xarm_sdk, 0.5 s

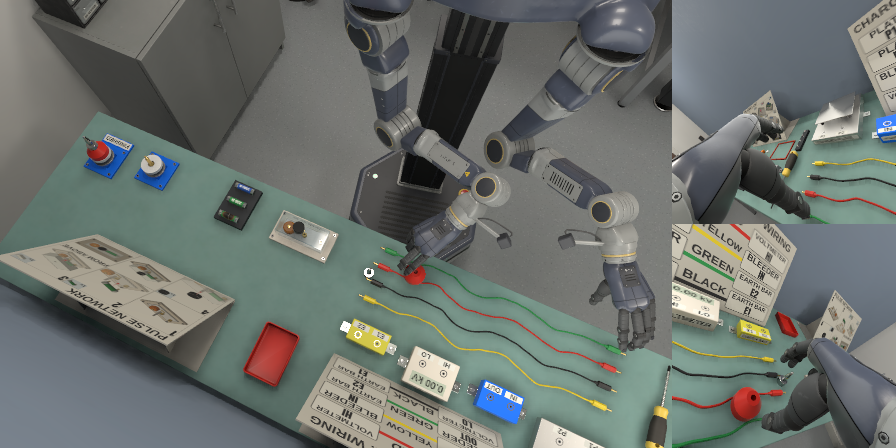R 434 -11 103, 21 -20 -96, 70 -65 29, 77, tips 15 1 125, 24 93 126, 7 93 125, -10 40 66, -21 39 60. L 505 383 192, 46 19 -87, -80 -33 -50, 96, tips 15 12 123, 21 -106 124, 4 -106 125, -13 -107 122, -28 -104 102. Base. Camera 768 -118 1181, -33 -9 -94, -23 97 -2
right.set_servo_cartesian([433.6, -10.8, 103.1, 163.3, 0.3, 47.2])
right.set_gripper_position(686)
right.move_thumb(15.1, 0.6, 124.7)
right.move_index(23.8, 92.9, 125.9)
right.move_middle(6.7, 93.1, 125.4)
right.move_ring(-9.8, 40.1, 66.2)
right.move_little(-20.9, 39.0, 59.9)
left.set_servo_cartesian([505.5, 383.3, 192.0, -149.9, 0.1, -67.6])
left.set_gripper_position(850)
left.move_thumb(15.0, 12.0, 123.1)
left.move_index(21.1, -105.7, 124.2)
left.move_middle(4.0, -106.2, 125.3)
left.move_ring(-12.6, -106.9, 121.5)
left.move_little(-28.2, -104.4, 102.2)
base.move(0.0, 0.0, 0.0)

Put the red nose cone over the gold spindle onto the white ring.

right.set_servo_cartesian([427.8, 9.4, 99.5, 164.8, -0.1, 48.2])
right.set_gripper_position(688)
right.move_thumb(15.2, 0.5, 124.7)
right.move_index(23.8, 92.8, 125.9)
right.move_middle(6.7, 93.2, 125.4)
right.move_ring(-9.7, 40.2, 65.4)
right.move_little(-20.6, 39.1, 60.0)
left.set_servo_cartesian([505.6, 383.3, 191.9, -149.9, 0.2, -67.6])
left.move_thumb(15.0, 11.9, 123.1)
base.move(0.1, 0.0, 0.0)
